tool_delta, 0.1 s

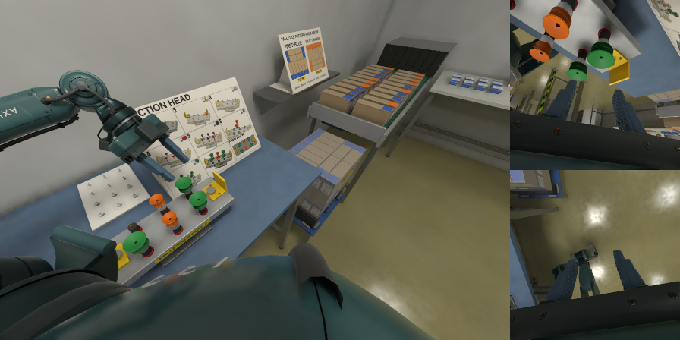R 480 178 164, 0 100 1, 85 0 -53, 54. L -192 295 294, 59 80 -15, 25 0 97, 54. Base. Head 15 46. Camera 1339, 0 72 69, 100 0 0

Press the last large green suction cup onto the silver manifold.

L500500500500500500500 B501498507
